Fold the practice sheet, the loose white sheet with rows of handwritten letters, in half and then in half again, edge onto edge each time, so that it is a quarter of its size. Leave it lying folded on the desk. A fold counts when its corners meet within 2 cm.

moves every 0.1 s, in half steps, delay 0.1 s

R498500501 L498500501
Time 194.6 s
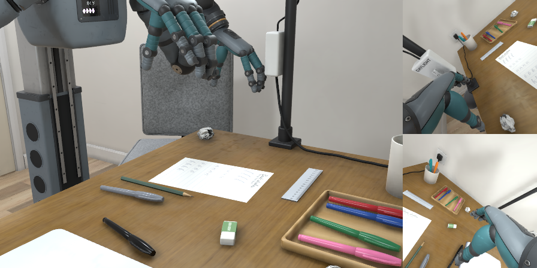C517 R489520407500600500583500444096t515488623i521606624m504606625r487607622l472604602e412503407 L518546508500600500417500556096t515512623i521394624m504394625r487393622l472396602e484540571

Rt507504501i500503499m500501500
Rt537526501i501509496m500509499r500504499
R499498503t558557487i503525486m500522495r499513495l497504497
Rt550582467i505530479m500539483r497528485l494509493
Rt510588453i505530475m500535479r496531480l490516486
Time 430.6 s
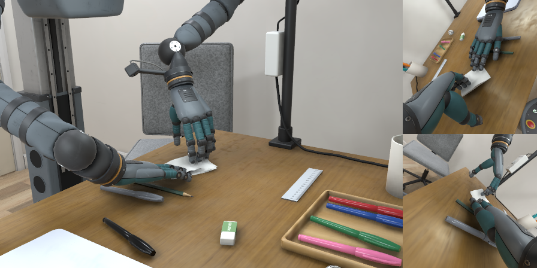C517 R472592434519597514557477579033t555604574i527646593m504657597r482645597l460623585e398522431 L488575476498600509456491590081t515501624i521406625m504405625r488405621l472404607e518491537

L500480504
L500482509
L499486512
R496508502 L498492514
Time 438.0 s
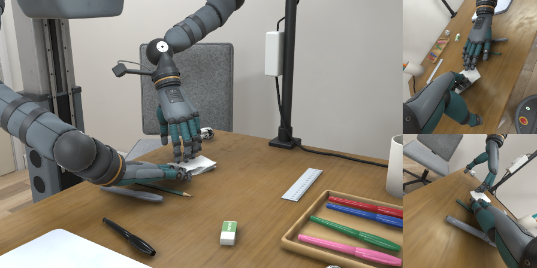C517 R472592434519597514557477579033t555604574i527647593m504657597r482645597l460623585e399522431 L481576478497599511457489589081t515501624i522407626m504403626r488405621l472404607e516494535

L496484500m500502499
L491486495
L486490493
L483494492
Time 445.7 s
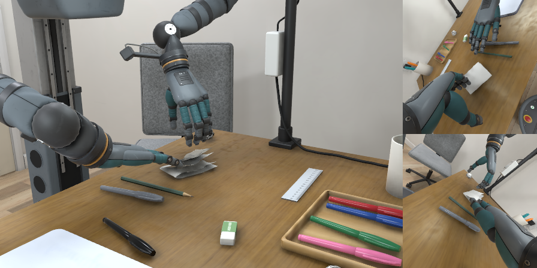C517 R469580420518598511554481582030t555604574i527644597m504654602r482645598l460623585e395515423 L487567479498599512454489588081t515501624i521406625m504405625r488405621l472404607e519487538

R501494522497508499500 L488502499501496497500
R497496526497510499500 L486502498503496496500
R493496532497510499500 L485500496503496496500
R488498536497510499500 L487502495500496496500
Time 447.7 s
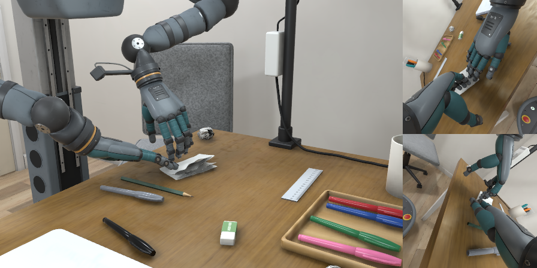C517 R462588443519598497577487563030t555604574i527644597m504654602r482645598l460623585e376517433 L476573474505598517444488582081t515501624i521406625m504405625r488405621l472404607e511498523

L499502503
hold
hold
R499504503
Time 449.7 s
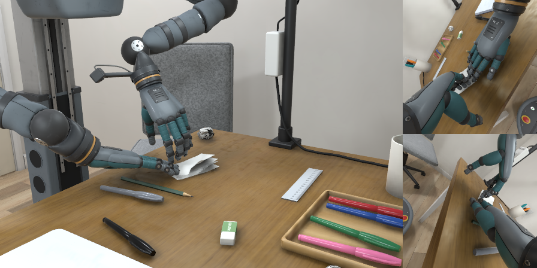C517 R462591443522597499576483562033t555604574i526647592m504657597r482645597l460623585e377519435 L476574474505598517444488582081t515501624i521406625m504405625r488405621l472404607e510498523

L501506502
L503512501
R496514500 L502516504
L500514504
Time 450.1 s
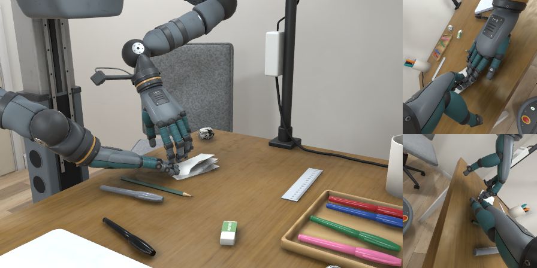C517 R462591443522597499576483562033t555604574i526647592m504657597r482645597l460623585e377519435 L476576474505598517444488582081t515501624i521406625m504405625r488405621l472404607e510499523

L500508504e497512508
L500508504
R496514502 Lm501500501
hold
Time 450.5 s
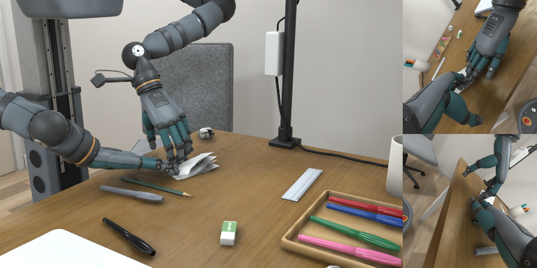C517 R462591443523597499576483562034t555604574i526648591m504658596r482646597l460623585e377519435 L476577474505599516444490582081t515501624i520406625m504405625r488405621l472404607e510501525

Li501500501
hold
R496514502 Li501499501
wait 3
R496516502 L502506504i502498499m500501499
hold
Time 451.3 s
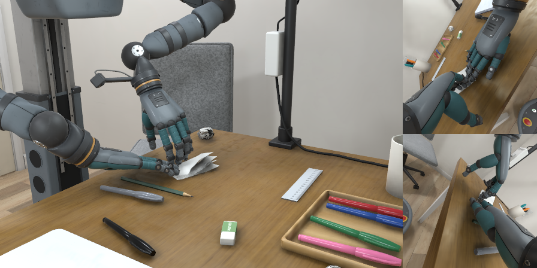C517 R462592443523597500576482562034t555604574i526648591m503658596r482646597l460623585e377519435 L476577474506599515444490582080t515501624i520406626m504405626r488405621l472404607e510501525

hold
L500506504
L503506505
L506506508
L510506511
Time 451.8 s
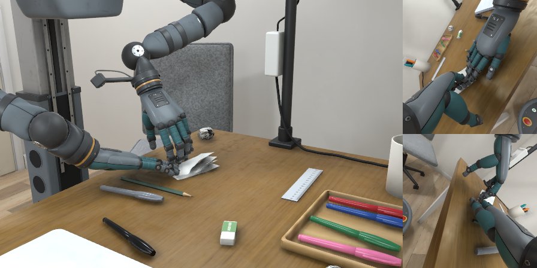C517 R463592443524597500576482562034t555604574i526648591m503658596r482646597l460623585e377519436 L476577474505599516444490582080t515501624i521406625m504406625r488405621l472404607e510501525

L512508512i501498500m499499501
L514508511
L515508513i499499500
L516508515i498499500
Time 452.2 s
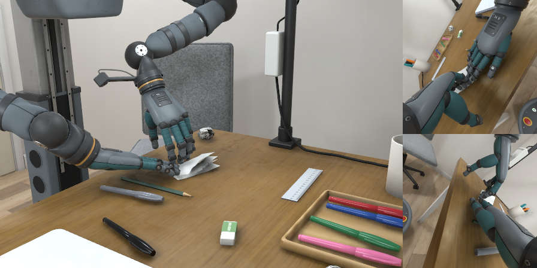C517 R463592443523597500576482562034t555604574i526648591m503658596r482646597l460623585e377520436 L477577475505599515445490583081t515501624i524405625m504406625r488405621l472404607e511500527

R493516499 L518508516i496499500
L520508515
L518508514i495501500
L518508516i495502500
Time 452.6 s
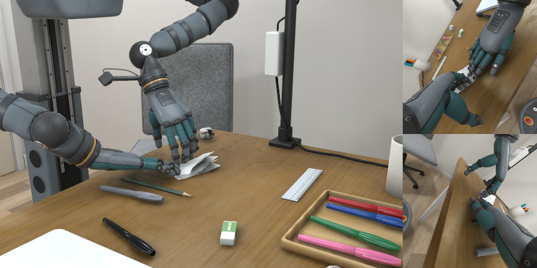C517 R463592443523597500577482562035t555604574i526649590m503659595r482646596l460623585e378520436 L479577476505599515446490583082t515501624i524404625m504405626r488405621l472404607e512499529

L521508517i494502500m500500499
R491516500 L518508514i496503500
L516508515i496503500
L516508515
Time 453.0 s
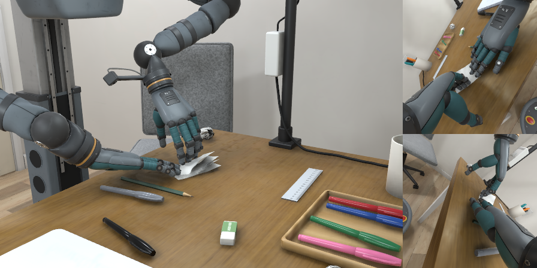C517 R463592443523597499577482562035t555604574i526649589m503659595r482647596l460623585e378520436 L481577477505599515446490583082t515501624i521404625m504406625r488405621l472404607e513499531

L512508512i497503501
Li498504501
Lm500500501
hold
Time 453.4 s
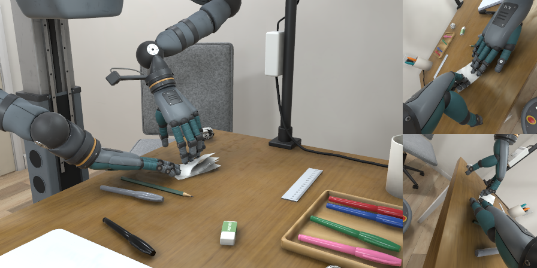C517 R463592443523597500577482562035t555604574i526649589m503659594r482647596l460623585e377520436 L483577478505599515446490583081t515501624i520405625m504406625r488405621l472404607e514498532

L510508511i499504500
L513508514
R493516499 L516510515
L517510517
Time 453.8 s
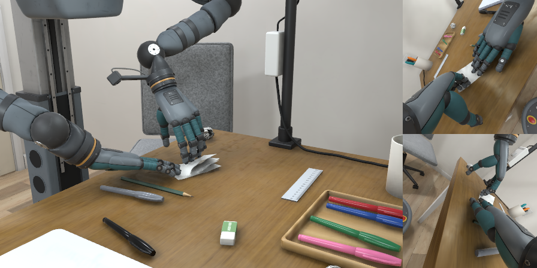C517 R463592443523597500577482562035t555604574i526649589m503659594r482647595l460623585e377520436 L483577478505599515446490583080t515501624i521406625m505406625r488405621l472404607e514498532

L517508517m499499500
L517508517i498503501
L518510516
L518510516
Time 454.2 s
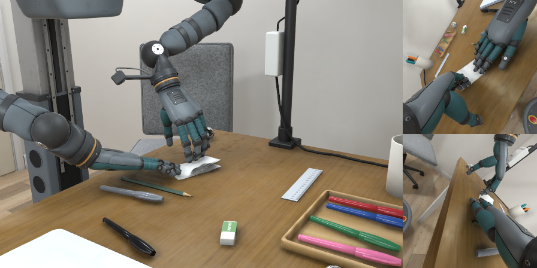C517 R463592443523597500576482562035t555604574i526649589m503659594r482647596l460623585e378520436 L485577480505599515446490583080t515501624i521406625m504406625r488405621l472404607e515497534

L519510517i497502500
L517510518
R490516498 L519510517i496502500
L518510516
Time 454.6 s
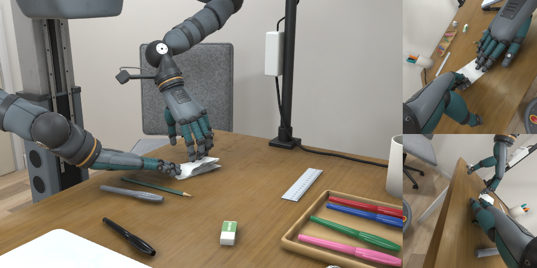C517 R463592443523597500577482562035t555604574i526649589m503659594r482647595l460623585e378520436 L487577481505599515446490584080t515501624i522406625m504405625r488405621l472404607e515496536

L518510516
L522510518i495502500
L519510517
L519510517i496501500
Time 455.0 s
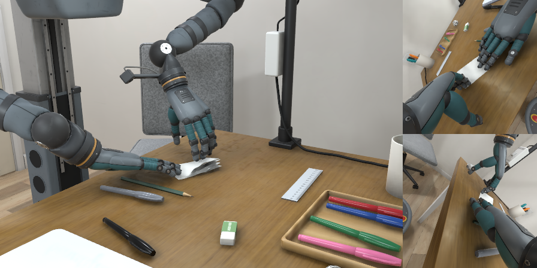C517 R463592443523597500577482562035t555604574i526649589m503659594r482647595l460623585e378520436 L489577482505599515446490584080t515501624i521407625m504405625r488405621l472404607e516496538

R490518498 L518508516
L518508516
L518510514i497500500
R490516498
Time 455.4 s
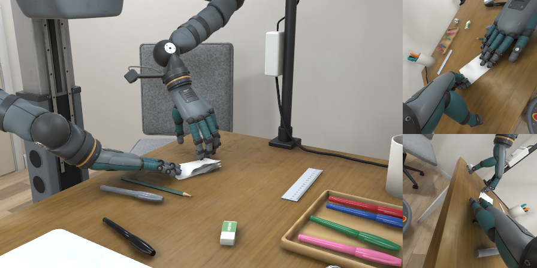C517 R463592443523597500577482562036t555604574i526650589m503659594r482647595l460623585e378520436 L491577483505599515446490583080t515501624i520407625m504405625r488405621l472404607e517495540

L512508512i497499500
hold
R490518498 Li497499500
hold
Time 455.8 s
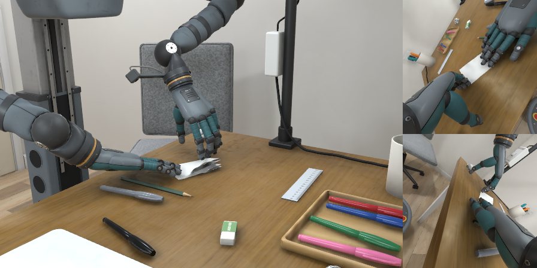C517 R463592443523597500577482562036t555604574i526650589m503659594r482647595l460623585e378520436 L492577484505599515446490583080t515501624i520407626m504405625r488405621l472404607e517494541

R490516498
L508506507i498499500
R490518498 L504498505
L502490504i498498500
L499482503
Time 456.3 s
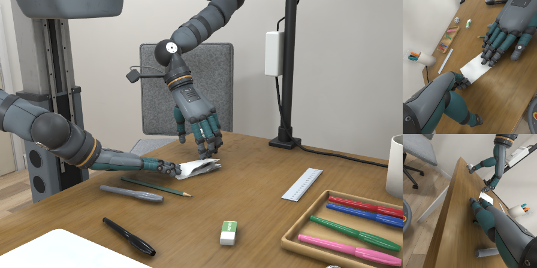C517 R463592443524597500577482562036t555604574i526650589m503659594r482647595l460623585e378520436 L493577484505599516445489583081t515501624i519406626m504405625r488405621l472404607e517494541

R490516498 L500480504
L501480506500500500500i502501500
L501482506
L502484504
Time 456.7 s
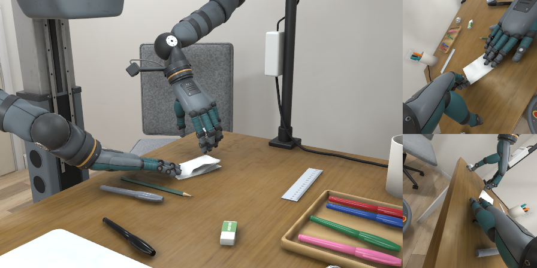C517 R463592443524597500576482562036t555604574i526650589m503659594r482647595l460623585e378520436 L493573485505598517445489582081t515501624i519405626m504405625r488405621l472404607e518492542

L501486502
L501492502
hold
hold
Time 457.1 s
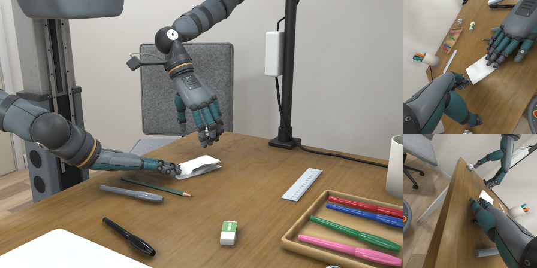C517 R463592443524597500576482562036t555604574i526650589m503659594r482647595l460623585e378520436 L493570485505598517445489582081t515501624i521406626m504405625r488405621l472404607e519491543

R495494503
R500472504
R502470504
R499474503
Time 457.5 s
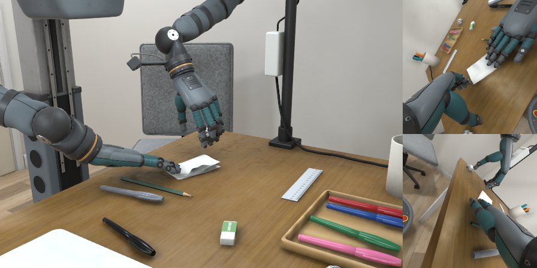C517 R463589444521598499577484562031t555604574i526645595m504655600r482645597l460623585e377518434 L493570485505598517445488582081t515501624i521406626m504405625r488405621l472404607e519491543

R497476504
R495478503
R499506503500500500500
hold
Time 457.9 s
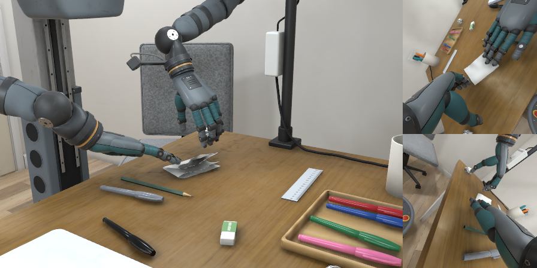C517 R463584444519598497577486563030t555604574i527644597m504654602r482645598l460623585e375516433 L493570485505598517445489582081t515501624i521406626m504405625r488405621l472404607e519491543

hold
R500498500
hold
hold
R496492502
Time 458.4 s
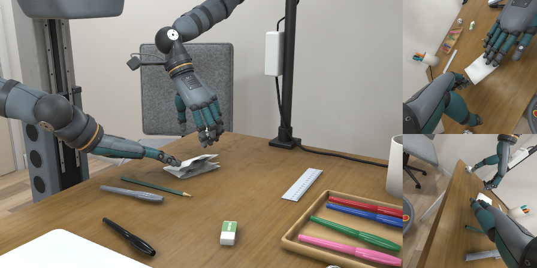C517 R463586444520598497577486563030t555604574i527644597m504654602r482645598l460623585e376517433 L493570485505598517445488582081t515501624i521406626m504405625r488405621l472404607e519491543

R495482503
R492476502501500502500
R491476500
R489484496503500501500
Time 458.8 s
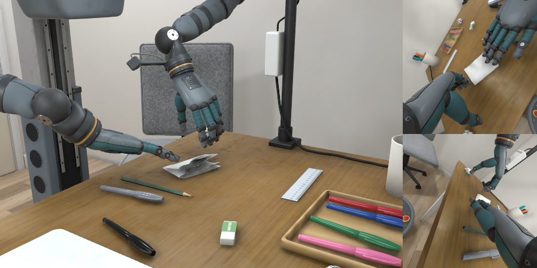C517 R462584444520598498577486563030t555604574i527644597m504654602r482645598l460623585e375515432 L493570485505598517445488582081t515501624i521406626m504405625r488405621l472404607e519491543

R487492495
R483496492503500501500
R482498491
R481500487502500499500
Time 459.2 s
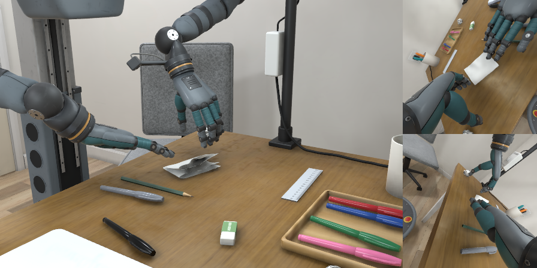C517 R460581443519598499577486562030t555604574i527644597m504654602r482645598l460623585e372512430 L493570485505598517445488582081t515501624i521406626m504405625r488405621l472404607e519491543

R482500486502500499500
R488500493502500499500
R495500498
hold
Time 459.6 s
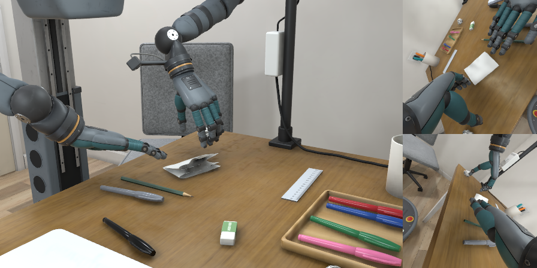C517 R456580440519598501577484562030t555604574i527644597m504654602r482645598l460623585e370510430 L493570485505598517445488582081t515501624i521406626m504405625r488405621l472404607e519491543

hold
L510490507496508502500
L519482511495516504500
L525478515496520506500
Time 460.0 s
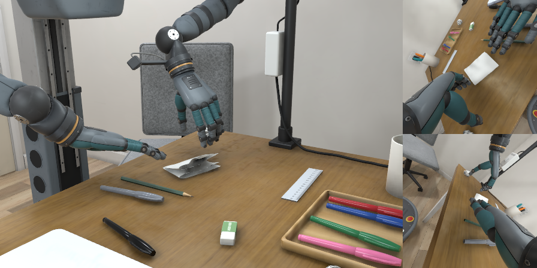C517 R456581440519598501577484562030t555604574i527644597m504654602r482645598l460623585e370510430 L494569485505599516447489584081t515501624i521406626m504405625r488405621l472404607e519490544

L525480515494520507500
L526482514493522508500
L527486516493524508500
L528492518491524509500
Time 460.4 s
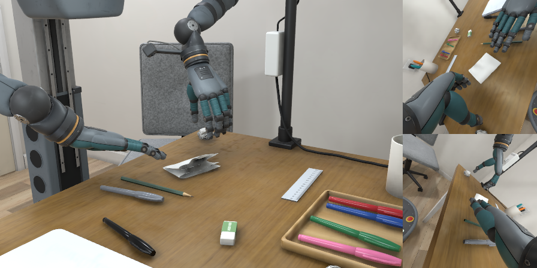C517 R456581440519598501577484562030t555604574i527644597m504654602r482645598l460623585e370510430 L499565488502599511461490592081t515501624i521406626m504405625r488405621l472404607e521482555

L528498518489524510500e492484550
L528500518488524508500
L527502516486522509500e492488535
L526504514486522509500
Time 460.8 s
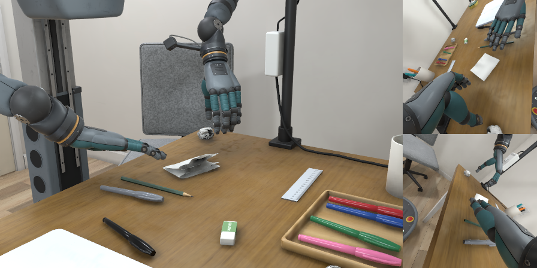C517 R456581440519598501577484562030t555604574i527644597m504654602r482645598l460623585e370510430 L505564491497600505477494597081t515501624i521406626m504405625r488405621l472404607e520477565

L524506513487522510500
L523506511486520509500
L521506512486518509500
Re500502500 L519506511488516508500e506488480
